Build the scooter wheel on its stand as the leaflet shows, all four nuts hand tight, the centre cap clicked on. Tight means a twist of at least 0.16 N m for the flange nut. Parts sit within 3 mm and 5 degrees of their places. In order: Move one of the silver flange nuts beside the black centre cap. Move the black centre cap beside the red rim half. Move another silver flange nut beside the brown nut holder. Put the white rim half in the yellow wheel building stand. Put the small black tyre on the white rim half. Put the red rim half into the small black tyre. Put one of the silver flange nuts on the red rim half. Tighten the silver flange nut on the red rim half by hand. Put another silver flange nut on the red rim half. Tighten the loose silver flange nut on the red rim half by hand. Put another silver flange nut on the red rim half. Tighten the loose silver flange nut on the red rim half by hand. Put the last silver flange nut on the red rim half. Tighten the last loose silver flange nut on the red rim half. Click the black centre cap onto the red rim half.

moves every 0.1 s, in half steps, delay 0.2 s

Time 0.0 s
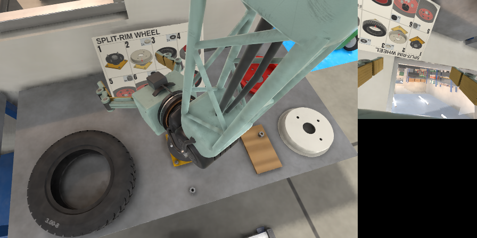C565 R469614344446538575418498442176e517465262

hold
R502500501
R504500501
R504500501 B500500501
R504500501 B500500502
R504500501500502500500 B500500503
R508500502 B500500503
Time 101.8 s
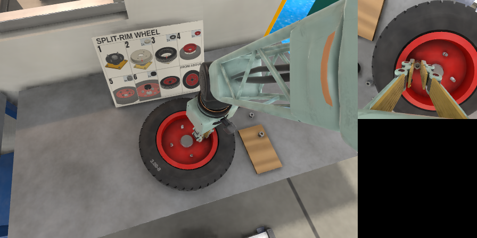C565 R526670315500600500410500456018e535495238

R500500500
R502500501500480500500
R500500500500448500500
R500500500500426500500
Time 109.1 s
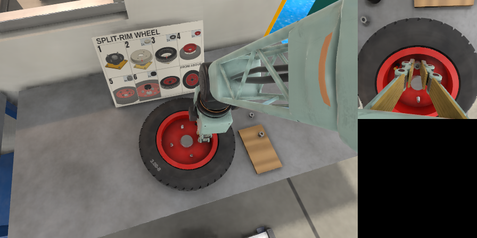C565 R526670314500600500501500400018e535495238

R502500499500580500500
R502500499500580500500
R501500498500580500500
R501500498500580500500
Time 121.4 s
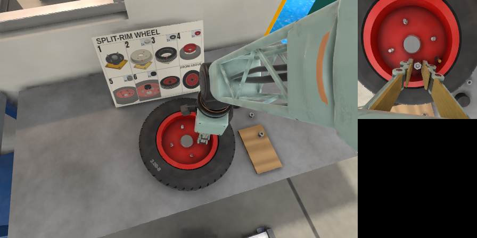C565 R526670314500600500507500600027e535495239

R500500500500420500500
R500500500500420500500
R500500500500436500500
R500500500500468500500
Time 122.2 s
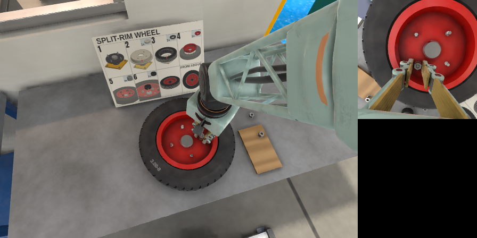C565 R526670314500600500425500566027e535495239

hold
hold
hold
hold
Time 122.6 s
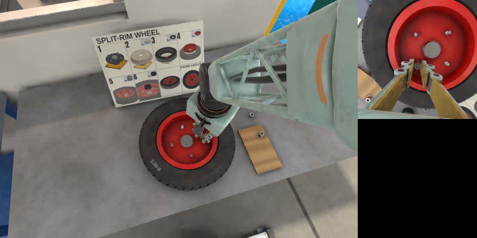C565 R526670314500600500425500566019e535495239

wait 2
R501500498500534500500
R501500498500568500500
R501500498500582500500
R502500499500582500500
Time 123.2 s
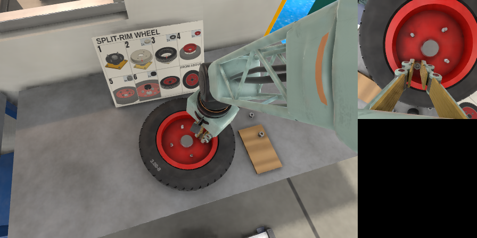C565 R526670314500600500438500578018e535495239

R502500499500582500500
R501500498500582500500
R501500498500580500500
R501500498500580500500
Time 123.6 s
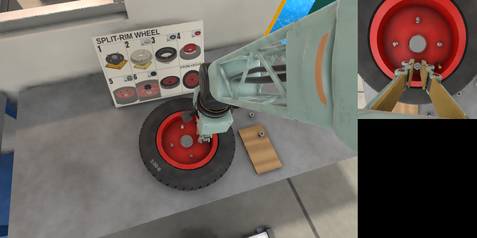C565 R526670314500600500495500600018e535495239

R502500499500582500500
R502500499500582500500
R501500498500582500500
R501500498500582500500
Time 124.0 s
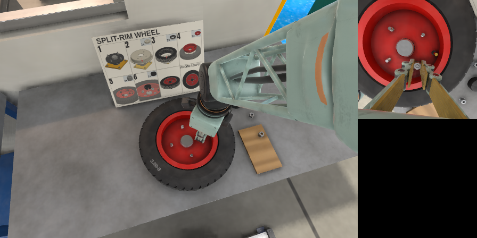C565 R526670315500600500554500584018e535495239

R501500498500582500500
R502500499500582500500
R502500499500582500500
R501500498500582500500
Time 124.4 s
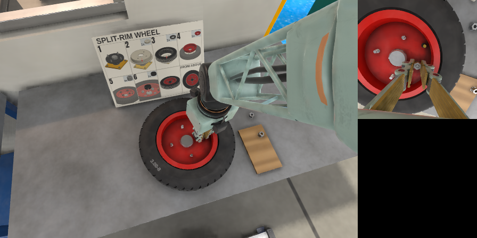C565 R526670315500600500593500538018e535495239

R501500498500582500500
R501500498500582500500
R501500498500580500500
R501500498500580500500
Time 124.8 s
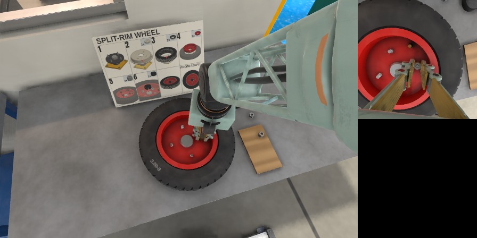C565 R526671315500600500597500476018e535495239

R501500498500582500500
R501500498500582500500
R501500498500580500500
R501500498499580502500
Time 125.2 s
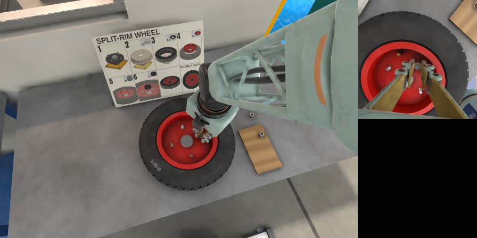C565 R526671314500600500565500424018e535495239

R501500498500580500500
R501500498500582500500
R501500498500582500500
R501500498499580502500
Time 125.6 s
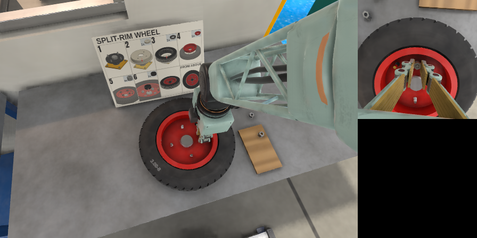C565 R526671314500600500509500400018e535495239

R501500498500580500500
R501500498500582500500
R501500498500582500500
R501500498500580500500
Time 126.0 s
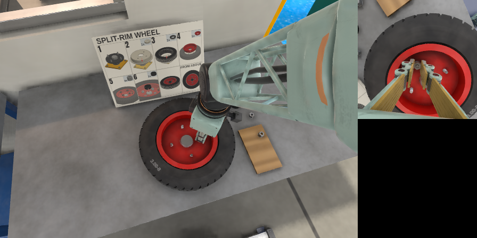C565 R526671314500600500450500414018e535495239

R501500498500580500500
R501500498500570500514
R501500498500540500508
hold
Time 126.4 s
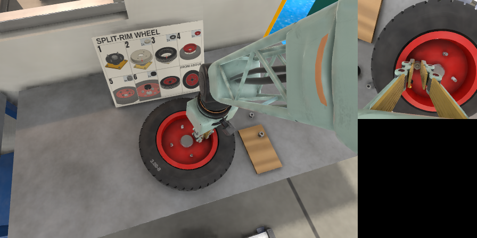C565 R526671314500600500409500458018e535495239

hold
R500500500500488500500
R500500500500458500500
R500500500500432500500
